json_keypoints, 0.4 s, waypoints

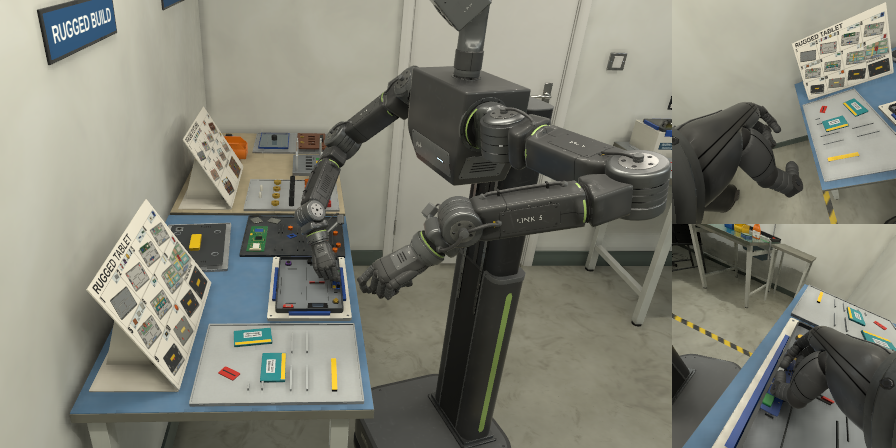R 321 -88 28, -37 9 -92, 26 96 -1, 0, tips 15 29 91, 16 47 92, 5 37 56, -8 35 50, -18 34 46. L 399 374 307, 0 -31 -95, -100 0 0, 30, tips 13 -10 91, 13 -69 92, 5 -37 62, -8 -33 56, -18 -32 49. Base. Camera 767 1140 875, -30 -84 -46, -95 32 3
{"right": {"points": [366.4, -98.7, 139.0, 318.8, -98.0, 28.3, 324.1, -78.4, 28.0], "thumb": [15.4, 28.9, 90.8], "index": [15.8, 46.5, 92.1], "middle": [5.4, 37.2, 56.1], "ring": [-8.0, 35.1, 50.1], "little": [-18.2, 33.9, 45.6]}, "left": {"points": [399.1, 411.5, 420.9, 374.4, 374.4, 306.7, 424.1, 374.4, 306.8], "thumb": [13.1, -10.4, 90.6], "index": [13.2, -68.8, 91.7], "middle": [5.4, -36.6, 62.2], "ring": [-8.1, -33.4, 55.6], "little": [-18.2, -32.2, 49.5]}, "base": [0.0, 0.0, 0.000]}

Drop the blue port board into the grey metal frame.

{"right": {"points": [376.7, -95.4, 126.8, 323.0, -100.0, 19.1, 327.6, -80.4, 17.9], "thumb": [15.7, 32.0, 89.5], "index": [16.2, 44.0, 90.7], "middle": [5.4, 37.2, 56.0], "little": [-18.1, 33.9, 45.2]}, "left": {"points": [399.5, 411.5, 420.7, 374.7, 374.5, 306.5, 424.6, 374.5, 306.6], "thumb": [13.8, -10.3, 90.9], "middle": [5.5, -36.9, 61.8], "little": [-18.0, -32.3, 48.8]}}
